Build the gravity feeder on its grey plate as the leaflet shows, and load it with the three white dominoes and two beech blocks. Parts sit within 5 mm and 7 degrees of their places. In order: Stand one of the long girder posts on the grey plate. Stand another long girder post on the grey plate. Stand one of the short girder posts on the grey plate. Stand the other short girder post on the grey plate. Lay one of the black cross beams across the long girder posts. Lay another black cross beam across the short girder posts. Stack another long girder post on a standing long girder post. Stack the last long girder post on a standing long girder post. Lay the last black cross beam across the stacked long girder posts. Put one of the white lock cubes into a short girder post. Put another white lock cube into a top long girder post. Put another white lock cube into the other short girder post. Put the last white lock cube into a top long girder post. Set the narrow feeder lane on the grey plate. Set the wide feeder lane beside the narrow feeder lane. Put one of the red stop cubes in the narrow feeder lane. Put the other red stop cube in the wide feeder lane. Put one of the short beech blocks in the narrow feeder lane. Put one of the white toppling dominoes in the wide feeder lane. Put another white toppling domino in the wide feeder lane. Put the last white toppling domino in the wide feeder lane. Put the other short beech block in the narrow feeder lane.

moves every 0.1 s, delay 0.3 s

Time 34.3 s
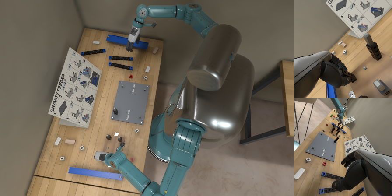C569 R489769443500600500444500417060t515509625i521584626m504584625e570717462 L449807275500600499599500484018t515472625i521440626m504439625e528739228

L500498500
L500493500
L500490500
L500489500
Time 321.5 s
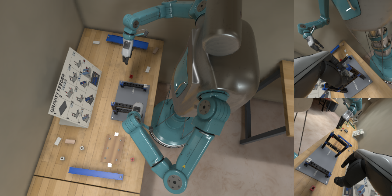C569 R481757410500600500468500405022t515522625i515573625m506543574e541724477 L498760328500600500488500401007t515469624i515439625m507456563e536713249

L502502511
L501502507
L501503504
L501502503
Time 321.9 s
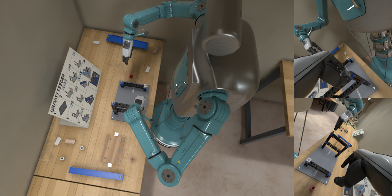C569 R481757410500600500468500405022t515522625i515573625m506543574e541724477 L500761337500600500485500401007t515469624i515439625m507456563e532718255

hold
L500501501
hold
hold
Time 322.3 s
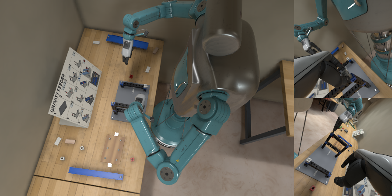C569 R481757410500600500468500405022t515522625i515573625m506543574e541724477 L501762340500600500485500401007t515469624i515439625m507456563e531719256

hold
L500501500
L501503501499500500500
L501504502498500500500
L500504502498499501500
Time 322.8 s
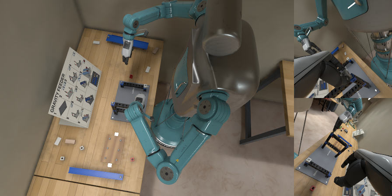C569 R481757410500600500468500405022t515522625i515573625m506543574e541724477 L501762340500600500485500401007t515469624i515439625m507456563e531719257

L499503501
L500503500499500500500
L500504500
L500505500
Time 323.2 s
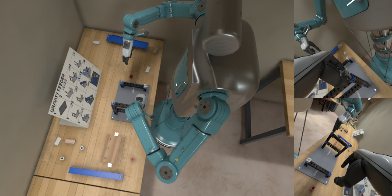C569 R481757410500600500468500405022t515522625i515573625m506543574e541724477 L501764340499600498486498401007t515469624i515439625m507456563e531720257

L500505500
L500505500
L500505500
L500506500
